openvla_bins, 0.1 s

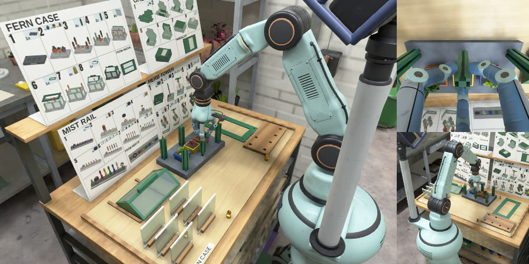R 21 15 1160, 2 83 56, -92 24 -31, 20, tips 0 -18 147, 15 9 147, -16 9 146. Base. Camera 810, 0 -82 -57

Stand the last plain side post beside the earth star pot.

127 129 129 128 128 128 8 128 128 128 128 128 128 128 128 128 128 128 128
